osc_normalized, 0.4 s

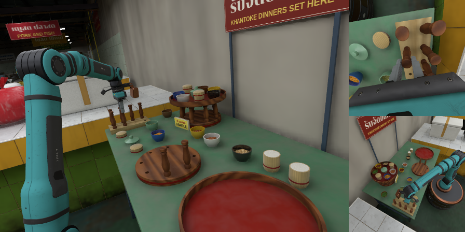R 510 609 132, 0 0 -100, 0 100 0, 25. Base. Camera 233 -664 465, 42 85 -31, 87 -48 -13

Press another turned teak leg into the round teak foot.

[0.004, -0.003, 0.101, 0.000, 0.000, 0.000, 1.00, 0.000, 0.000, 0.000]
